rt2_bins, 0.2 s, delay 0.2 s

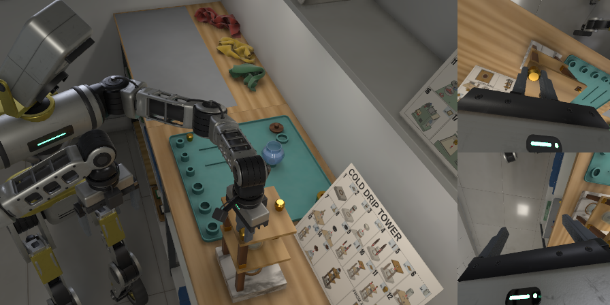R 403 4 362, 0 0 -100, 0 100 0, 110. L 580 251 292, 1 0 -100, -99 16 -1, 25. Base. Camera 1059 -234 1205, -54 48 -69, 63 77 4

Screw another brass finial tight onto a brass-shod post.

0 128 128 128 128 128 128 0 128 127 128 129 129 49 255 128 128 128
